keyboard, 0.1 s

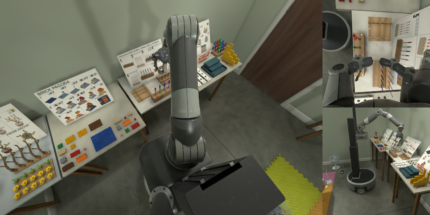R -28 690 730, -33 93 -13, -53 -7 84, 16, tips 0 -20 158, 30 124 157, 0 18 160, -30 125 157. Base. Head -25 60. Camera 1693, 0 87 50, 100 0 0

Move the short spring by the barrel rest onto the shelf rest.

> a7 f3 s1 i1 q3 l1
